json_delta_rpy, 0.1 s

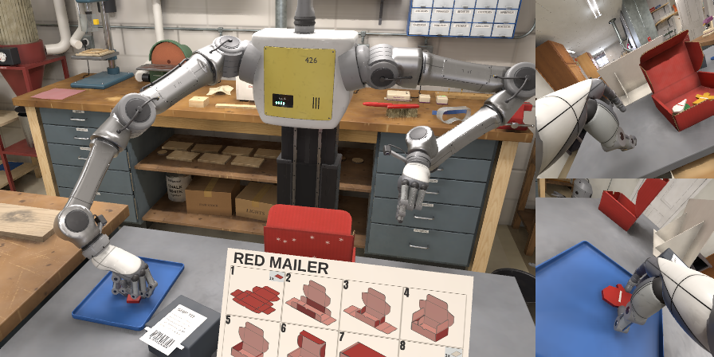R 710 -259 847, 0 2 -100, -6 100 2, 17, tips 16 26 121, 18 73 123, 7 47 75, -10 44 66. L 392 335 988, 42 -15 -89, -91 -7 -42, 34, tips 13 -16 134, 16 -86 136, 7 -47 81, -11 -44 72. Base. Camera 1429 289 1568, -86 -26 -43, -28 96 -1

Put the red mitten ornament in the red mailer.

{"right": {"position": {"x": 0.1, "y": 0.1, "z": 1.8}, "grip": 0.03, "middle": {"middle_x": 0.0, "middle_y": 0.1, "middle_z": -1.8}, "ring": {"ring_x": 0.0, "ring_y": 0.0, "ring_z": -2.0}}}
